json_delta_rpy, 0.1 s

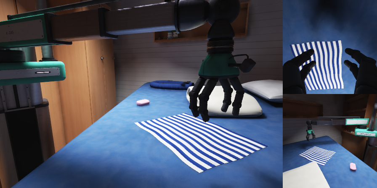R 754 479 154, 0 0 -100, -20 -98 0, 81, tips 18 -49 147, 18 48 147, -18 48 147, -18 -48 147. Camera 1011 84 298, -82 53 -21, 54 84 -2

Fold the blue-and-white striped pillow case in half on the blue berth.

{"arm": {"position": {"x": 0.0, "y": 0.0, "z": -9.5}}}
